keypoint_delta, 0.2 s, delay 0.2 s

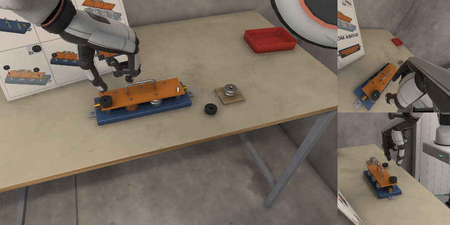R -128 369 465, 0 100 0, 86 0 51, 27, tips 21 33 177, 22 100 178, 9 62 105, -14 57 94, -31 56 84. Camera 507, 0 72 70, 100 0 0

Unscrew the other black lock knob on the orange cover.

R462520501492500502504500499t500500500i500499500m500500500l500500500
